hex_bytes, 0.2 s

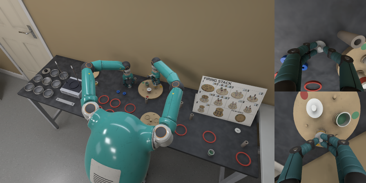R 107 1120 980, 2 100 -3, -53 4 84, 3, tips 0 -12 145, 12 8 146, -12 8 146. L -125 1173 1016, 4 100 0, 99 -4 15, 15, tips 0 16 145, 12 -16 147, -12 -15 146. Base. Camera 1200, -4 78 62, 100 5 0

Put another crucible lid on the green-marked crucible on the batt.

7FE800830800800800FFF800800800800800800800800800802801809800800800E4680080080080080C80480080D804800800800
